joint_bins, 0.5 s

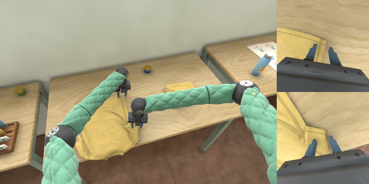R joints 73 31 -97 106 -109 75 92, 679 -9 833, 0 7 -100, -26 -96 -7, 42. L joints 66 15 -74 63 62 -90 46, 941 27 832, -1 7 -100, 0 -100 -7, 40. Torso joints 755. Base. Camera 219 112 1725, 62 -18 -77, -28 -96 0

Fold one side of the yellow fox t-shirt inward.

124 127 125 124 123 124 127 97 127 127 124 124 129 134 127 92 127 128 128 128
